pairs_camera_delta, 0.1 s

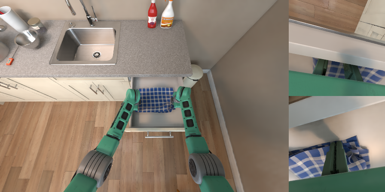R 240 67 876, 0 34 94, 1 94 -34, 2. L -70 86 865, 0 36 93, 0 -93 36, 29. Base. Head 0 69. Camera 849, 0 -36 -93

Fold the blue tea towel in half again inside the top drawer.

R: position x=-2 y=-1 z=-4 grip=+3 | L: position x=-1 y=+2 z=+1 rotation rx=-0.1 ry=-0.1 rz=+0.1 grip=+1 | base forward=+0 left=+0 turn_left=+0.0
